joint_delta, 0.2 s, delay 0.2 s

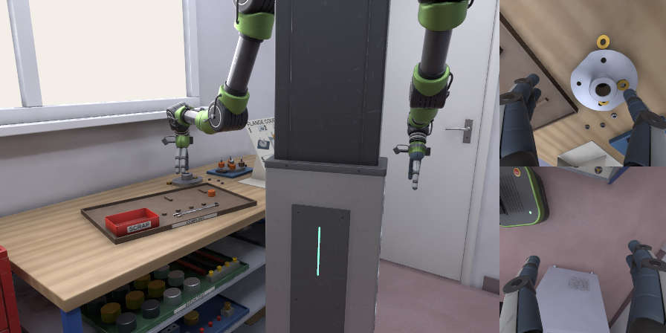R joints 0 39 37 0 -116 0, 600 -220 45, 0 0 -100, 100 0 0, 126, tips 0 -75 146, 12 74 147, -12 74 147. L joints 58 21 73 20 -69 139, 392 668 72, -13 -5 -99, 93 35 -14, 125, tips 0 71 145, 12 -71 147, -12 -71 147. Torso joints 816. Base. Camera -929 -129 436, 91 35 -23, 35 -94 -1

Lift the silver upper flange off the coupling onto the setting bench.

L499503452506543483501t500501500i500501500m500500500 B500500500
